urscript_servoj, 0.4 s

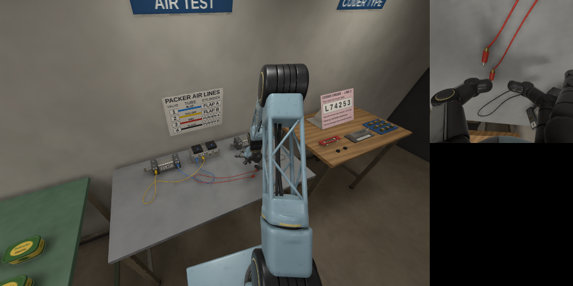R joints 17 43 -4 110 -9 16 -39, 683 -259 74, 16 -15 -97, 88 47 7, 28, tips 0 -29 158, 30 124 157, 0 22 160, -30 122 160. Torso joints 605. Base. Camera 22 181 915, 73 -19 -65, -26 -97 0
servoj([0.3004, 0.7418, -0.0725, 1.9271, -0.1553, 0.2717, -0.6847])
rq_move(208)
set_thumb([0.000, -0.029, 0.158])
set_index([0.030, 0.124, 0.157])
set_middle([0.000, 0.022, 0.160])
set_ring([-0.030, 0.122, 0.160])
set_torso([0.605])
set_base([0.000, 0.000, 0.0000])

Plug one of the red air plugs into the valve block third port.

servoj([0.3001, 0.8193, -0.1193, 1.8634, -0.0971, 0.2989, -0.5951])
rq_move(216)
set_thumb([0.000, -0.025, 0.158])
set_index([0.030, 0.125, 0.157])
set_middle([0.000, 0.020, 0.159])
set_ring([-0.030, 0.124, 0.157])
